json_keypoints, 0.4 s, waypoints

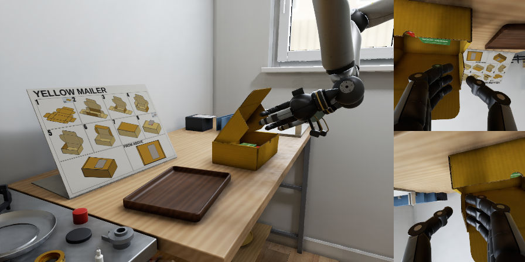R 580 -51 965, 90 -4 -44, 7 100 6, 24, tips 0 -22 145, 23 20 147, 0 20 147, -23 20 147. L 572 155 998, 90 12 -42, -12 99 4, 24, tips 0 22 145, 23 -20 147, 0 -20 147, -23 -20 147. Base. Camera 284 968 1138, 55 -81 -20, -83 -56 -1
{"right": {"points": [472.3, -46.0, 1017.8, 578.5, -72.7, 964.0, 581.8, -28.8, 966.7], "thumb": [0.0, -21.6, 144.9], "index": [23.0, 19.8, 146.7], "middle": [0.0, 20.2, 146.7], "ring": [-23.0, 20.0, 146.8]}, "left": {"points": [464.4, 140.1, 1048.6, 569.8, 177.0, 999.3, 574.9, 133.2, 997.3], "thumb": [0.0, 21.6, 144.8], "index": [23.0, -19.7, 146.8], "middle": [0.0, -20.2, 146.6], "ring": [-23.0, -19.9, 146.8]}, "base": [0.0, 0.0, 0.000]}

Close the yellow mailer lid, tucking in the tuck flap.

{"right": {"points": [496.3, -128.3, 1037.3, 590.0, -155.2, 957.8, 585.7, -80.3, 963.0], "thumb": [0.0, -38.7, 145.0], "index": [23.0, 36.8, 146.8], "middle": [0.0, 37.0, 146.7], "ring": [-23.0, 37.2, 146.8]}, "left": {"points": [479.8, 128.5, 1149.8, 586.3, 152.4, 1093.7, 573.5, 107.1, 1073.5], "thumb": [0.0, 25.9, 144.8], "index": [23.0, -23.8, 146.7], "middle": [0.0, -23.6, 146.6], "ring": [-23.0, -23.6, 146.8]}}
